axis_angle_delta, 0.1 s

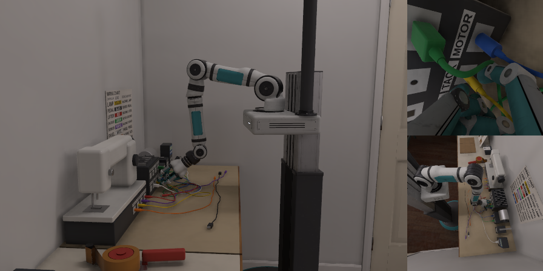R 576 -127 46, 79 -1 -62, -49 60 -63, 29, tips 0 24 113, 18 -6 146, -16 -18 82, -11 15 146, -15 -5 147. Base. Camera 384 1657 561, -1 -99 -15, -100 1 0

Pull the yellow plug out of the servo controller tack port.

position: 0.4 0.0 -0.1; gripper: 2.9; thumb: 0.0 0.4 -0.6; index: 0.1 0.0 -0.1; middle: 0.4 0.2 1.1; ring: 0.0 0.0 0.0; little: 0.0 0.0 0.0
base: 0.0 0.0 0.0
